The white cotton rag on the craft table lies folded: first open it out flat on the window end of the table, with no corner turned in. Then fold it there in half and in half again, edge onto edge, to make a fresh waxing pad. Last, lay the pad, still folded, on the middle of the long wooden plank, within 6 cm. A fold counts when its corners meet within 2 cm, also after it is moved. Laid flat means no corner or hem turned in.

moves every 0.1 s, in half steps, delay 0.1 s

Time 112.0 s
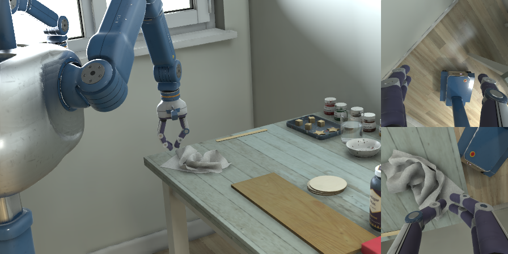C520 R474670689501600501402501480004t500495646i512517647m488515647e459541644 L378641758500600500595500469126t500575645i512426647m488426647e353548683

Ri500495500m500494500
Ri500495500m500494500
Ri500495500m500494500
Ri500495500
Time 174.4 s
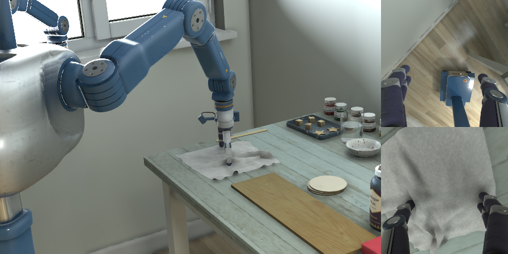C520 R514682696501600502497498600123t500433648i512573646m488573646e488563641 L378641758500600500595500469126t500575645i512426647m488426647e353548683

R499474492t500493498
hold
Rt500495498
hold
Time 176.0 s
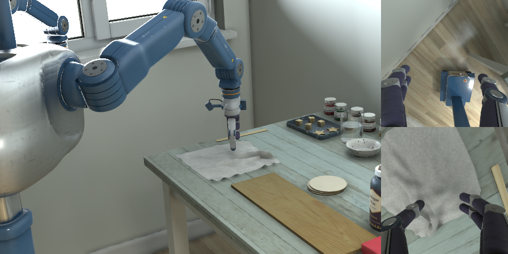C520 R520675702500600502510498600068t500452646i512537647m488537647e488564642 L378641758500600500595500469126t500575645i512426647m488426647e353548683

R513500505499508498500t500509500i500495500m500495500
R513500505501510497500t500511500i500495500m500495500
R513502505502510499500t500512500
R512504503500508500500t500501500i500498500
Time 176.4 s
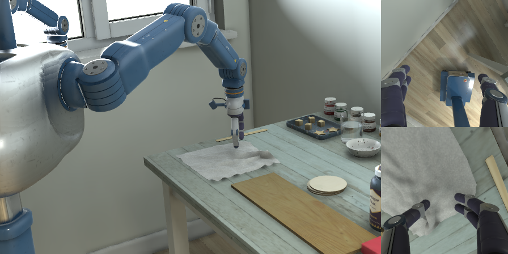C520 R523676705501600502516498599047t500463646i512527647m488527647e488567643 L378641758500600500595500469126t500575645i512426647m488426647e353548683

R510508502499508498500t500504499i500496499m500495499
R506514499499510498500i500499500m500499500
R503518497502510499500t500507498i500497499m500497499
R499520494t500509498i500495499m500495499
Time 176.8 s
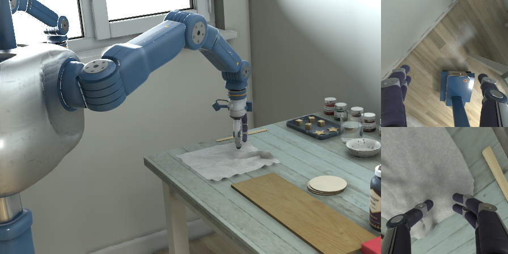C520 R526679707501600502523498597036t500470645i512524646m488523646e488573645 L378641758500600500595500469126t500575645i512426647m488426647e353548683

R500520491t500500501i500502500m500502500
R500520489499500498500t500500502i500503501
R499514492t500499501
hold
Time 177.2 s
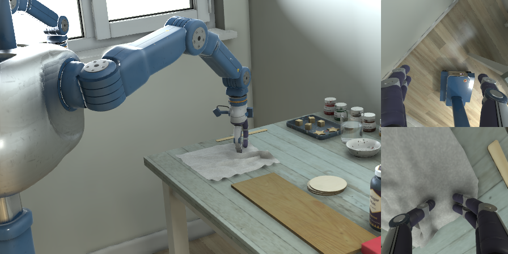C520 R526684707501600502524498597033t500473646i512524646m488524646e488577646 L378641758500600500595500469126t500575645i512426647m488426647e353548683

hold
R500502491
hold
Rt500504501i500495500m500496501
R498504490496500502500
R497504488494500502500t500504500i500495500m500495500
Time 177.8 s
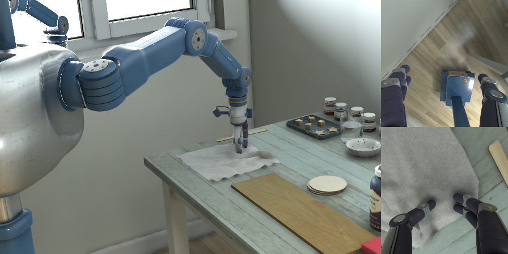C520 R526684707501600502524498597032t500475645i512524647m488524647e488577646 L378641758500600500595500469126t500575645i512426647m488426647e353548683

Rt500505500i500495500m500494500
R497504484t500505500i500495500m500494500
R498504479t500505500i500495500m500495500
R497504477t500505500i500495500m500495500
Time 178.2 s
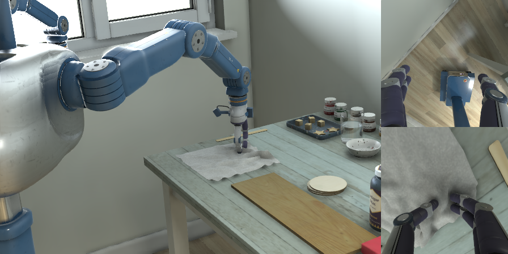C520 R526684707500600500523500597020t500481645i512517647m488518647e487578647 L378641758500600500595500469126t500575645i512426647m488426647e353548683

R496504480t500505500i500495500m500495500
R496504480497502499500t500504500i500495500m500495500
R496504482t500504500i500496500m500496500
R496504482t500504500i500496500m500496500
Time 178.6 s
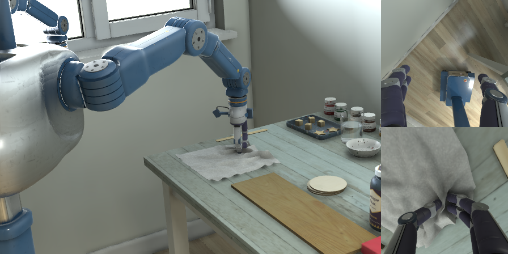C520 R525684705500600500524500597007t500488645i512511646m488512646e488577646 L378641758500600500595500469126t500575645i512426647m488426647e353548683

R498502481t500503501i500496501m500496501
R499502483t500503501m500496501
R498502486t500503501i500496501m500496501
R498504486t500505500i500495500m500495500
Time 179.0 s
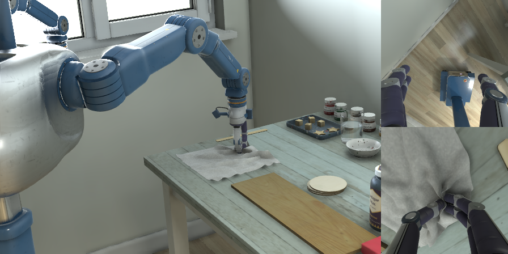C520 R525684704500600500524500597000t500492645i512507647m488507647e488575645 L378641758500600500595500469126t500575645i512426647m488426647e353548683

Rt500506500i500494500m500494500
Rt500504498i500496498m500496498
Rt500511495i500490496m500490496
R500502489t500518491i500485493m500484493
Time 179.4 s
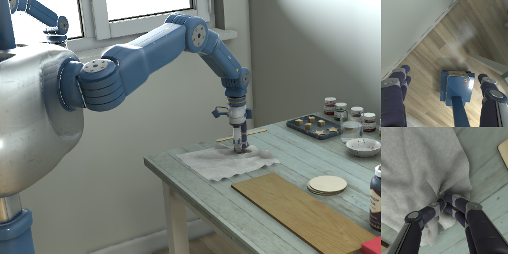C520 R525683703501600500524500597000t500493647i512506648m488506648e488575645 L378641758500600500595500469126t500575645i512426647m488426647e353548683

R500484489t500520489i500483492m500482492
R499464487m500483492
R499448487
R499440487502500499500
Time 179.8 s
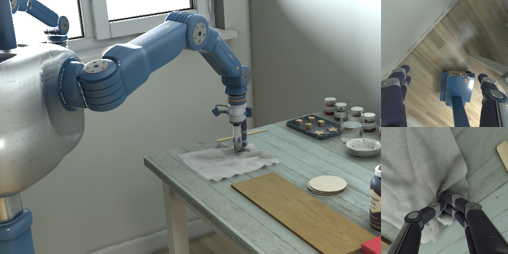C520 R525681703500600499524501597000t500494646i512505647m488505648e488572644 L378641758500600500595500469126t500575645i512426647m488426647e353548683

R499444487
R500456489
hold
R501492493
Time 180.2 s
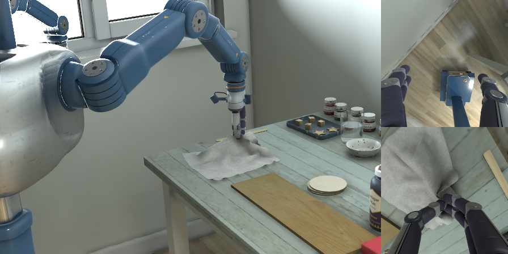C520 R524670702500600500524500597000t500494646i512505647m488505648e489563640 L378641758500600500595500469126t500575645i512426647m488426647e353548683

hold
R499496494
hold
hold
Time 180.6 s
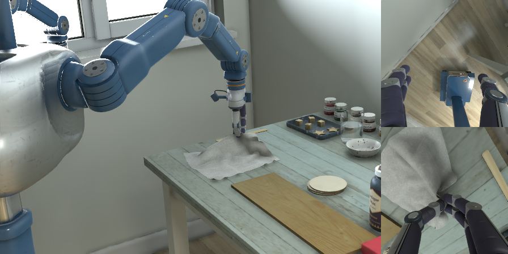C520 R525669702500600500524500597000t500494646i512505647m488505648e489563640 L378641758500600500595500469126t500575645i512426647m488426647e353548683

hold
hold
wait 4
R499484487
R496468482
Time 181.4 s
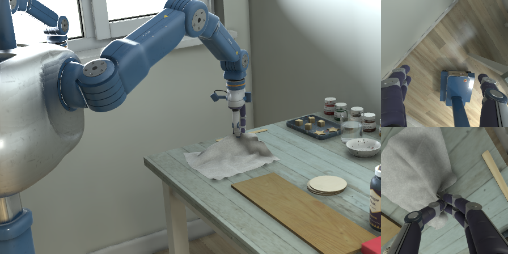C520 R524669702500600500523500597000t500494646i512505647m488505648e489563640 L378641758500600500595500469126t500575645i512426647m488426647e353548683

R497460477
R497464477
R499476483
hold
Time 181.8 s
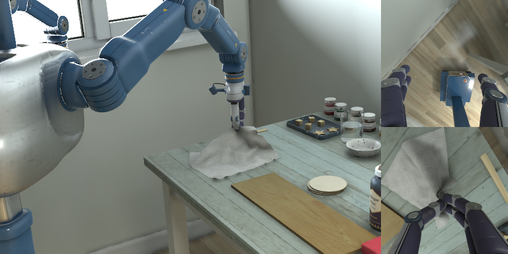C520 R524662699500600500523500597000t500494646i512505647m488505648e489557636 L378641758500600500595500469126t500575645i512426647m488426647e353548683

hold
hold
hold
hold
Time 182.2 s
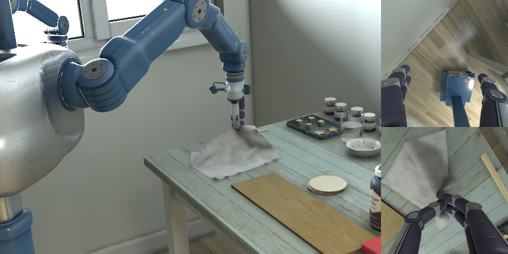C520 R524662699500600500524500597000t500494646i512505647m488505648e489556636 L378641758500600500595500469126t500575645i512426647m488426647e353548683

R499496494
R499496494
hold
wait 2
R499498492507502497500
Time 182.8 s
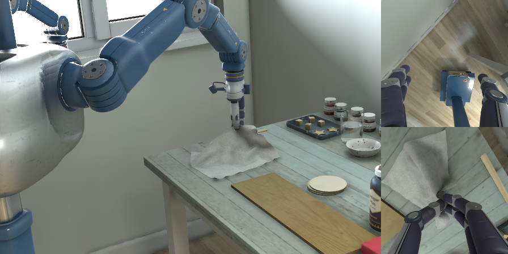C520 R524661699500600500523500597000t500494646i512505647m488505648e489556636 L378641758500600500595500469126t500575645i512426647m488426647e353548683

R499502492514502496500
R500504489521500493500
R501506487525500493500
R503506486527500493500
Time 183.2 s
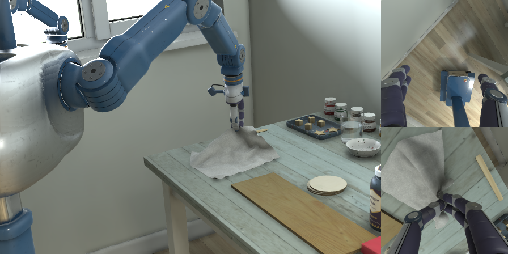C520 R523663699503599512523487596000t500494646i512505647m488505648e491553632 L378641758500600500595500469126t500575645i512426647m488426647e353548683

R502506484529502492500
R499506483529502492500
R496506482527500493500
R496504482522498495500
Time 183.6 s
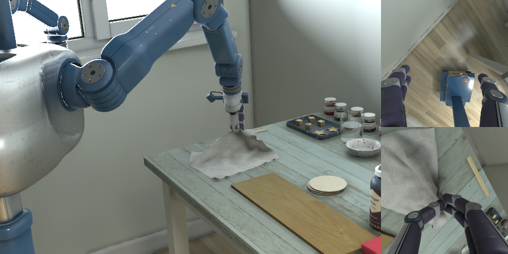C520 R523664698508594533522466591000t500494646i512505647m488505648e497550622 L378641758500600500595500469126t500575645i512426647m488426647e353548683

R494500481515498495500
R492498482507498497500
R492496482
hold
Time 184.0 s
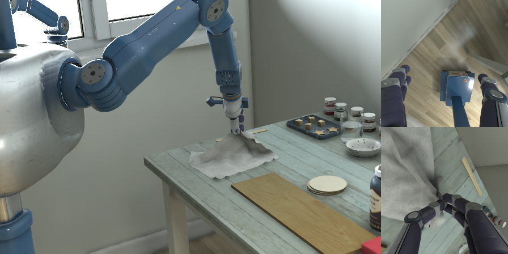C520 R524665698509590543521456588000t500494646i512505647m488505648e501551617 L378641758500600500595500469126t500575645i512426647m488426647e353548683

hold
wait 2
R494498485t500519490i500485493m500484492
R496500491t500508495i500495496m500494496
R498500494t500491499i500511499m500510499
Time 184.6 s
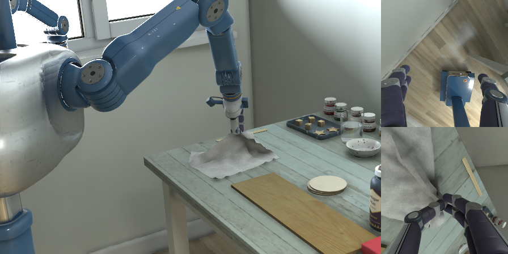C520 R523665698509590543521457588000t500494646i512505647m488505648e501552618 L378641758500600500595500469126t500575645i512426647m488426647e353548683

R496498495t500480499i500520499m500520499
R496496491502502499500t500478500i500522500m500522500
R497492488t500486500i500514500m500515500
Rt500495500i500506500m500506500
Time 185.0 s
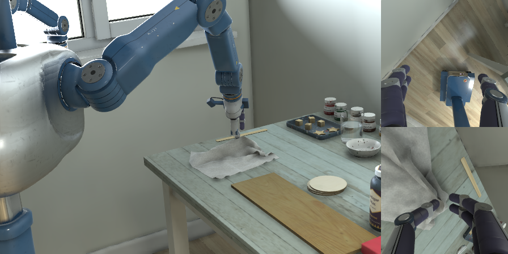C520 R524667701509590543521456587025t500478645i512520646m488520647e500552620 L378641758500600500595500469126t500575645i512426647m488426647e353548683

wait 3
R495494483
hold
Rm500499500
R501496493496500500500t500502500i500499500m500498500
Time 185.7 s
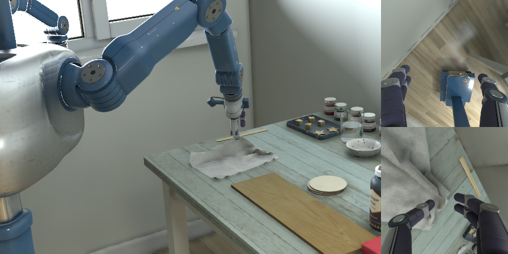C520 R524666701509590543521456587036t500473645i512526646m488526647e500552620 L378641758500600500595500469126t500575645i512426647m488426647e353548683

R509500511491502500500t500508498i500495499m500494498
R516506532488502503500t500503500i500498500m500498500
R523514547485500505500t500508498i500493499m500493499
R521526548487498506500t500501500i500499500m500499500
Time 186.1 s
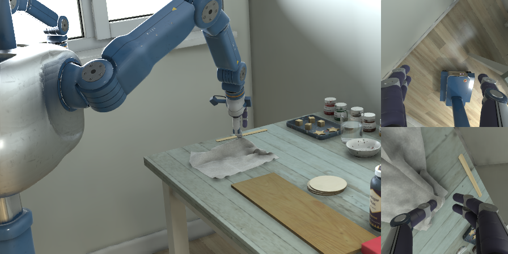C520 R527668706509592538522461589028t500478644i512523646m488522646e496555627 L378641758500600500595500469126t500575645i512426647m488426647e353548683

R513538536492500501500t500508498i500494499m500494499
R509542520t500496502i500502501m500503501
R507540510501500497500
R505534502505500496500
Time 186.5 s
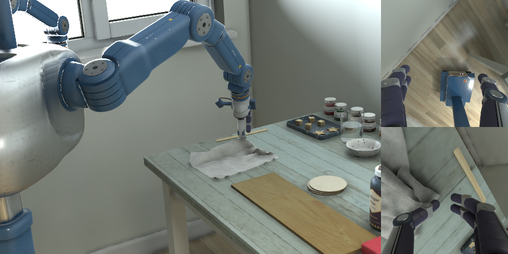C520 R530676715506595531522468592020t500482644i512520646m488519646e492567639 L378641758500600500595500469126t500575645i512426647m488426647e353548683

R503522497505502496500
R501514493503502497500
hold
hold
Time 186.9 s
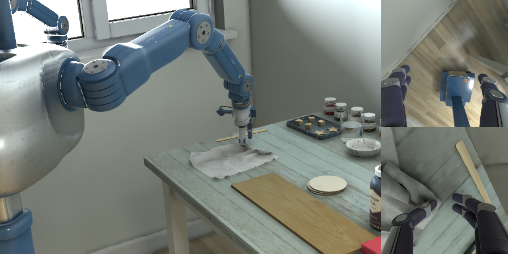C520 R531682716508594534521465591028t500477645i512523647m488523647e491572641 L378641758500600500595500469126t500575645i512426647m488426647e353548683

R501500493t500498500
hold
R502498504502502499500t500497500
R504498518504504498500
R504498529507504497500
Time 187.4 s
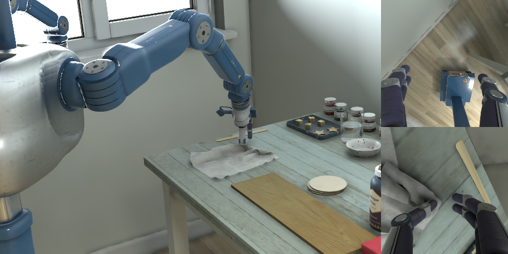C520 R531682717508594534522465591029t500477645i512523647m488523647e491572642 L378641758500600500595500469126t500575645i512426647m488426647e353548683

R504498535510504498500t500498501
R503498538510506498500
R503498536510506498500
R502500534507506497500t500498501
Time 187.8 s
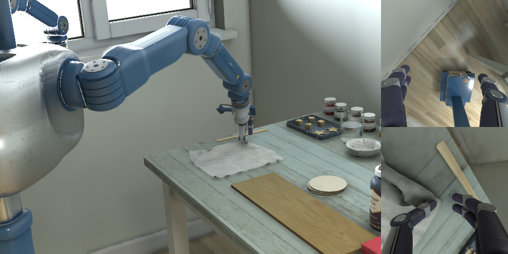C520 R532681724510592538523460589029t500476645i512523647m488523647e489577645 L378641758500600500595500469126t500575645i512426647m488426647e353548683

R498504531507506497500
R496508526508506499500
R495510519506504499500
R492512508
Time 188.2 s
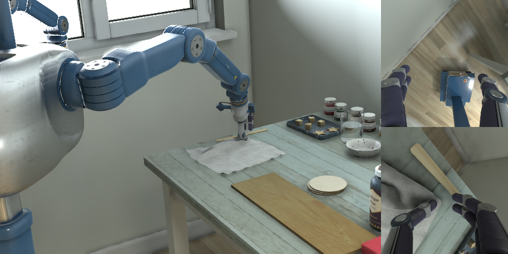C520 R533681734514589543527454585029t500477645i512523647m488523647e486583648 L378641758500600500595500469126t500575645i512426647m488426647e353548683

R491512493501502502500t500496502
hold
hold
R489514474
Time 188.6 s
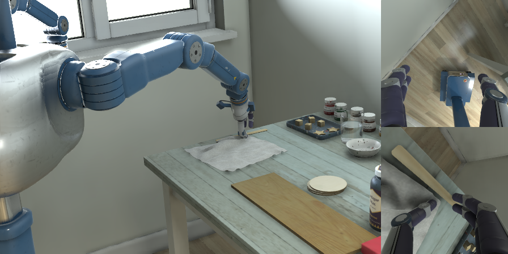C520 R533681739515588546527452583029t500476646i512523647m488523647e485587649 L378641758500600500595500469126t500575645i512426647m488426647e353548683

R489512474
R489504474
R490492476
R490476478498500501500t500499500
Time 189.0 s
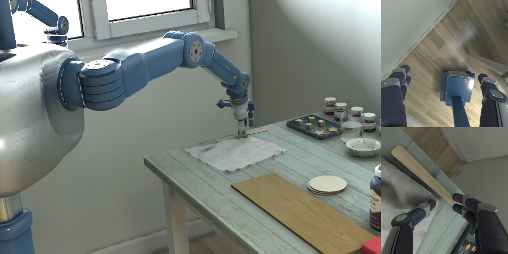C520 R533680739515588546527452583032t500474647i512523647m488523647e485587649 L378641758500600500595500469126t500575645i512426647m488426647e353548683

R486472473496502502500t500502499
R484482468491510508500
R482498460487518515500t500502499
R479504452481522517500
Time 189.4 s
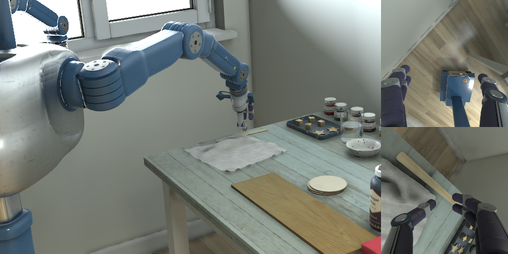C520 R533673738515589543533454583031t500475646i512523647m488523647e485580649 L378641758500600500595500469126t500575645i512426647m488426647e353548683

R476502449479526518500
R475500448479528518500
R473502444480528520500
R474502446479530518500
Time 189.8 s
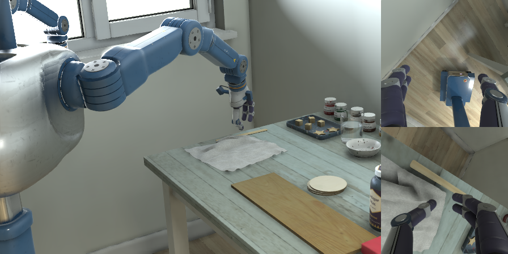C520 R531671731511595531553468579030t500476646i512523647m488523647e485577648 L378641758500600500595500469126t500575645i512426647m488426647e353548683

R473504444477530517500
R473504444476530515500
R473502442476530515500
R470504441476530515500
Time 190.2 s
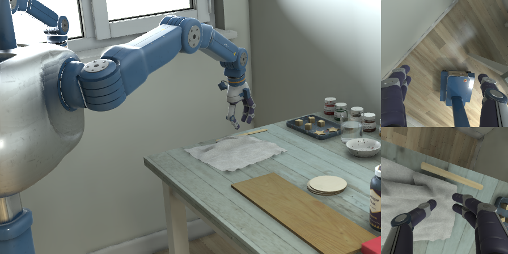C520 R528669725507598516571484568030t500476646i512523647m488523647e484576648 L378641758500600500595500469126t500575645i512426647m488426647e353548683

R471506443477528512500
R472510445480522509500
R475510452483516507500
R479510461489510505500
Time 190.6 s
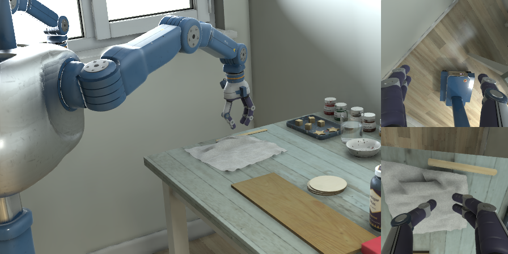C520 R526667719503600504584496555030t500476646i512523647m488523647e484576649 L378641758500600500595500469126t500575645i512426647m488426647e353548683

R481514467
hold
hold
hold
hold
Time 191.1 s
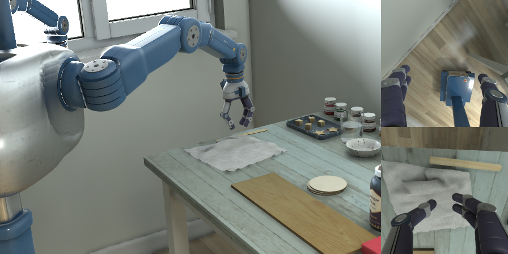C520 R525667718502600502585497552030t500476646i512523647m488523647e484576649 L378641758500600500595500469126t500575645i512426647m488426647e353548683

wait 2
R487510460494494502500t500492500i500508500m500508500
R488506442496488502500t500490500i500510500m500510500
R486504423498482501500i500509500
R482508403498478501500
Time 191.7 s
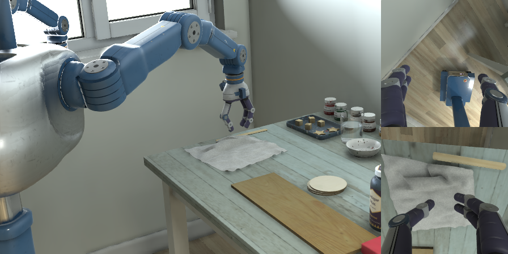C520 R525668714502600502583498556041t500470646i512528647m488528647e485571647 L378641758500600500595500469126t500575645i512426647m488426647e353548683

R481510397499476498500
R485512406499476498500
R487528420497476499500
R491540439497480499500
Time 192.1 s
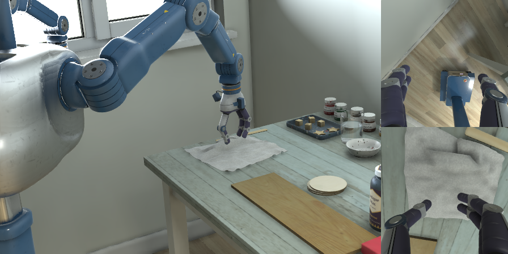C520 R521671694501600502571498570050t500466646i512533647m488533647e491557635 L378641758500600500595500469126t500575645i512426647m488426647e353548683

R494546457499486498500
R497546469499492498500
R498536479
R499526487
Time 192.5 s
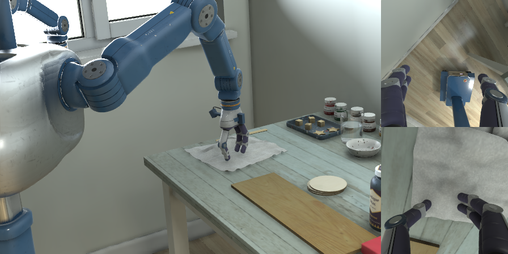C520 R519681686502600502562498578050t500466646i512533647m488533647e494559633 L378641758500600500595500469126t500575645i512426647m488426647e353548683

R500510491500500500500
hold
hold
R501502493
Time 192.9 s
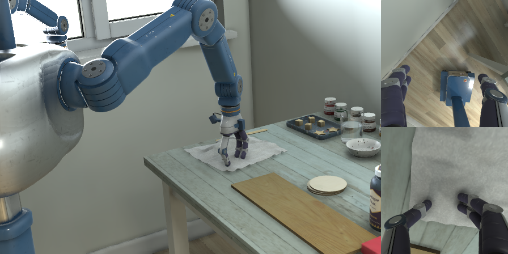C520 R519684685501600502562498579049t500467645i512533647m488533647e495561634 L378641758500600500595500469126t500575645i512426647m488426647e353548683

hold
R495502485499502498500
R490502472499504498500
R484502459500506500500t500498501
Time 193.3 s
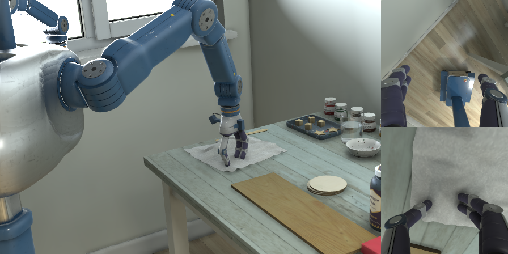C520 R518684684501600501562498578048t500468645i512533647m488533647e495561633 L378641758500600500595500469126t500575645i512426647m488426647e353548683

R483502451500508500500t500497501
R481502447499510498500t500496501
R480502448499510498500
R480502448500510500500t500495501
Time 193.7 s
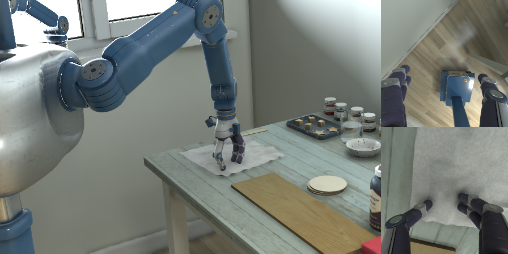C520 R514684676501600501567498574048t500468645i512533647m488533647e498558628 L378641758500600500595500469126t500575645i512426647m488426647e353548683

R480502448498508501500
R480502450497508499500t500495501
R481502452499508498500t500495501
R485502461500506500500
